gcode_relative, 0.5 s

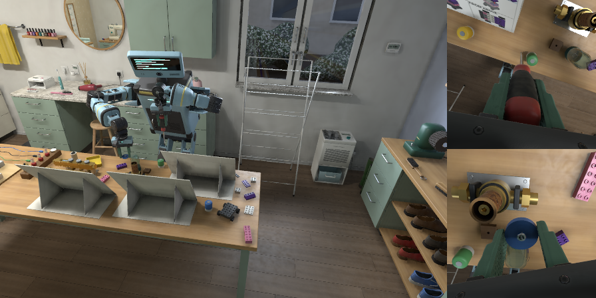R 537 -65 174, 0 0 -100, 39 -92 0, 39. L 405 135 353, -1 0 -100, 21 -98 0, 29. Base. Camera 1727 797 1057, -84 -18 -52, -23 97 3

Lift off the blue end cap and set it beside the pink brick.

T1 G91 G1 X-7.6 Y-50.6 Z-39.4 A0.1 B-0.2 C-11.9 S34.5
T2 G91 G1 X0.0 Y0.0 Z0.0 A0.0 B0.0 C0.0 S0.0
